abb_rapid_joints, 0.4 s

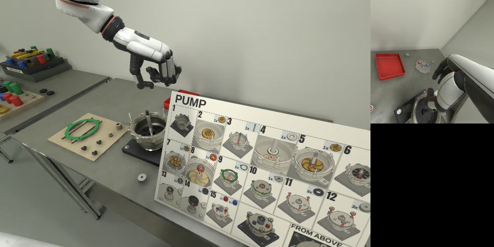R joints -12 17 106 -67 74 88, 620 -27 1060, 1 -6 -100, 30 -95 6, 18, tips 24 39 154, 25 94 156, 9 62 106, -14 57 94, -30 55 85. Torso joints 586. Camera 136 -216 1321, 76 17 -63, 18 -98 -5
MoveAbsJ [-12.1,16.9,105.7,-67.0,74.0,88.2], vmax, fine, tool0;
g_MoveTo 17.6;
Set_thumb [24.4,39.1,154.4];
Set_index [24.6,94.2,155.9];
Set_middle [8.7,61.6,105.6];
Set_ring [-14.1,57.0,93.9];
Set_little [-30.0,55.3,84.8];
Set_torso [585.7];

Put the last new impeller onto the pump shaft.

MoveAbsJ [-4.2,26.7,92.4,-67.2,80.4,86.5], vmax, fine, tool0;
Set_thumb [24.5,38.9,154.3];
Set_index [24.6,93.7,156.3];
Set_middle [8.6,61.7,105.8];
Set_little [-30.5,55.6,84.5];
